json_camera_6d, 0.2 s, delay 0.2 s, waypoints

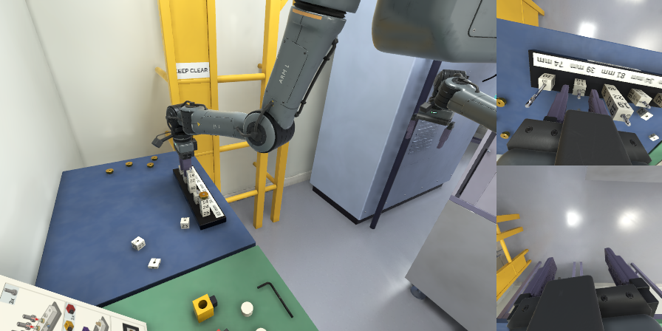R 653 -96 894, -3 87 50, 64 40 -65, 94. L -230 16 891, -3 87 50, 47 45 -76, 40. Base. Camera 538, 3 -87 -50
{"right": {"position": [0.653, -0.096, 0.894], "rotation": [0.765, -0.299, 0.571, 0.644, 0.401, -0.652], "gripper": 0.094}, "left": {"position": [-0.230, 0.016, 0.891], "rotation": [0.884, -0.208, 0.418, 0.466, 0.454, -0.760], "gripper": 0.040}, "base": [0.000, 0.000, 0.000]}

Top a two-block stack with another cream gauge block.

{"right": {"position": [0.653, -0.096, 0.894], "rotation": [0.765, -0.299, 0.571, 0.644, 0.401, -0.652], "gripper": 0.094}, "left": {"position": [-0.230, 0.009, 0.887], "rotation": [0.373, -0.453, 0.810, 0.927, 0.214, -0.308], "gripper": 0.040}, "base": [0.000, 0.001, 0.000]}
